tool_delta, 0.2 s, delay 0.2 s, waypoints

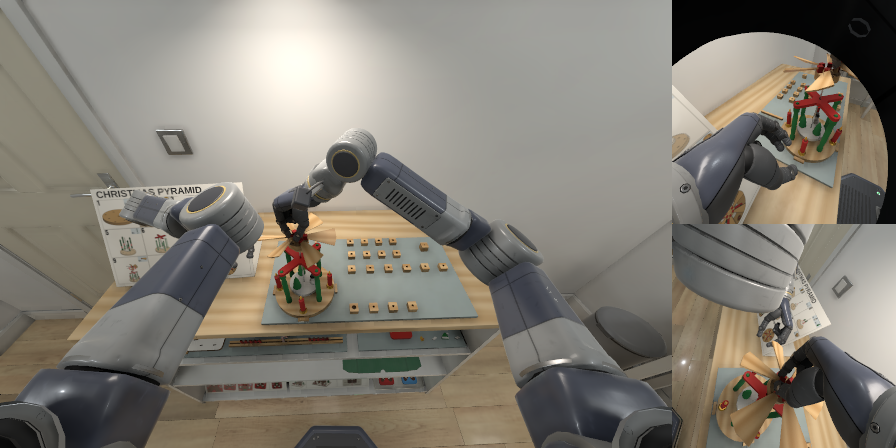R -97 356 357, -7 99 -7, -88 -3 47, 0, tips 16 38 123, 16 57 125, 7 45 62, -10 43 56, -22 42 51. L -252 467 380, 44 79 -43, -70 0 -71, 28, tips 15 -25 125, 24 -69 125, 7 -68 126, -10 -40 66, -22 -39 60. Base. Camera 619, 0 67 74, 100 0 0

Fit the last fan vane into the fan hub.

R500499503497500496500t501513495i502485494m500500501r500499501l500500500 L500500500501499499501t499501500r500500500l501500498 B500500500
